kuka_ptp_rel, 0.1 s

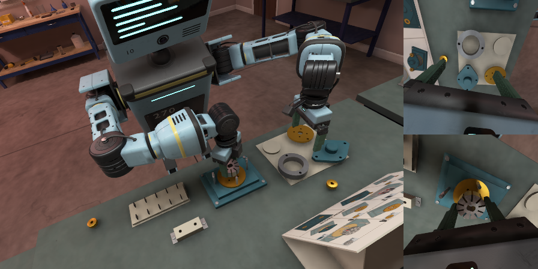R joints 121 2 -88 90 -88 91 -128, 442 74 87, 0 1 -100, -59 81 1, 60. L joints 140 56 -101 101 103 -94 125, 506 317 162, 0 0 -100, -98 18 0, 110. Torso joints 382. Base. Camera 883 -104 676, -72 18 -67, 37 91 -16

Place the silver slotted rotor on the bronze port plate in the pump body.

R: PTP_REL {A1 -0.11, A2 -0.01, A3 -0.09, A4 0.01, A5 -0.11, A6 -0.10, A7 0.01}
R: GRIP(49.5)
